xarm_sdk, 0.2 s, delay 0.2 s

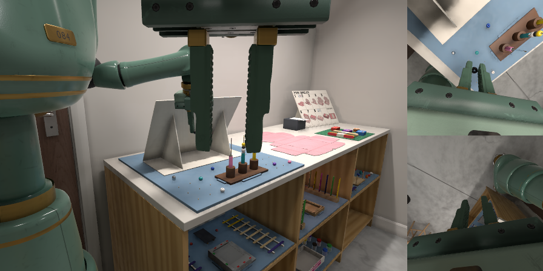R 416 -169 1102, 0 0 -100, -100 -8 0, 26. L 270 383 991, 1 21 -98, 100 -8 -1, 13. Base. Camera 430 -345 1142, -18 96 -23, 98 18 0
right.set_servo_cartesian([416.5, -168.8, 1102.5, 179.9, -0.1, -85.6])
right.set_gripper_position(198)
left.set_servo_cartesian([269.5, 382.7, 990.5, -179.7, -12.4, 85.4])
left.set_gripper_position(104)
base.move(0.0, 0.0, 0.0)

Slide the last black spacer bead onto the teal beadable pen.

right.set_servo_cartesian([416.5, -168.5, 1102.4, 179.8, -0.1, -85.6])
left.set_servo_cartesian([349.4, 433.0, 993.5, -180.1, -12.3, 85.5])
left.set_gripper_position(82)
base.move(0.0, 0.2, 0.0)
